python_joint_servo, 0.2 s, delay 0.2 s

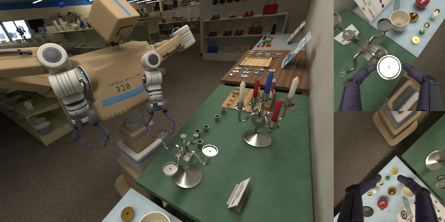R joints 146 51 -122 133 -77 31 115, 288 -326 261, 0 0 -100, 62 78 1, 36, tips 0 -27 146, 0 26 146. L joints 112 -12 -101 97 -62 -10 -110, 380 -94 200, 38 -32 -87, -65 -76 -1, 61, tips 0 40 146, 0 -38 147. Torso joints 481. Base. Camera 803 -426 637, -63 57 -53, 72 69 -12
right.servo_j([2.543, 0.896, -2.133, 2.325, -1.349, 0.544, 2.002])
right.gripper.move(0.036)
right.move_thumb(0.000, -0.027, 0.146)
right.move_index(0.000, 0.026, 0.146)
left.servo_j([1.959, -0.202, -1.767, 1.695, -1.081, -0.179, -1.924])
left.gripper.move(0.061)
left.move_thumb(0.000, 0.040, 0.146)
left.move_index(0.000, -0.038, 0.147)
torso.move(0.481)
base.move(0.000, 0.000, 0.000)

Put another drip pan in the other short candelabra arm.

right.move_index(0.000, 0.027, 0.146)
left.servo_j([1.971, -0.197, -1.756, 1.702, -1.090, -0.168, -1.918])
left.gripper.move(0.068)
left.move_thumb(0.000, 0.043, 0.146)
left.move_index(0.000, -0.042, 0.147)
